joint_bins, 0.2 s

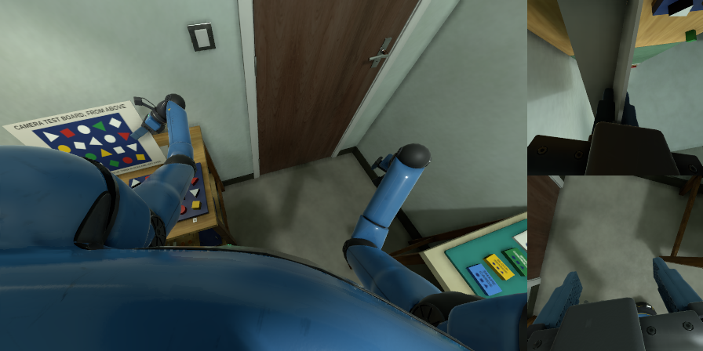R joints 14 18 111 -9 -106 14, 563 -370 905, 34 -23 -91, -54 -84 2, 94. L joints 31 43 55 -68 -102 -114, 460 676 952, -59 70 -40, -81 -50 30, 7. Torso joints 607. Base. Camera 95 18 1515, 48 13 -87, 25 -97 0

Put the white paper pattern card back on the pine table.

128 128 128 128 128 128 255 128 127 125 131 129 131 1 128 128 128 128
